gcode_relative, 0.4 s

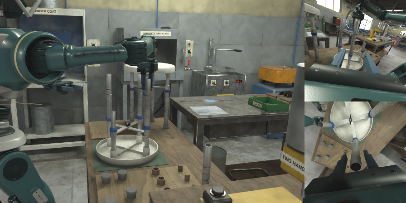R 521 -313 356, 0 0 -100, 99 12 0, 51. L 459 143 292, 12 -99 0, -99 -12 0, 56. Base. Camera -476 -1082 607, 78 58 -25, 60 -80 2

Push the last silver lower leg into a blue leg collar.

T1 G91 G1 X0.1 Y0.0 Z6.3
